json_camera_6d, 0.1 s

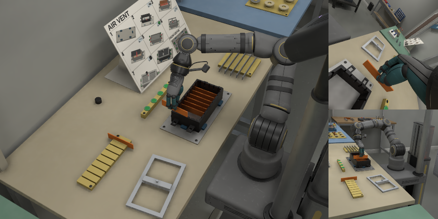R 35 -13 1338, -1 72 69, -50 60 -62, 0, tips 13 32 104, 20 46 105, 5 44 105. Base. Camera 1922, -2 -70 -71
{"arm": {"position": [0.035, -0.013, 1.338], "rotation": [0.864, 0.353, -0.358, -0.503, 0.598, -0.624], "gripper": 0.000, "thumb": [0.013, 0.032, 0.104], "index": [0.020, 0.046, 0.105], "middle": [0.005, 0.044, 0.105]}, "base": [0.000, 0.000, 0.000]}

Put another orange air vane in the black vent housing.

{"arm": {"position": [0.080, -0.022, 1.358], "rotation": [0.864, 0.351, -0.361, -0.503, 0.594, -0.628], "gripper": 0.000, "thumb": [0.013, 0.036, 0.103], "index": [0.020, 0.044, 0.105], "middle": [0.005, 0.042, 0.104]}, "base": [0.000, 0.000, 0.000]}
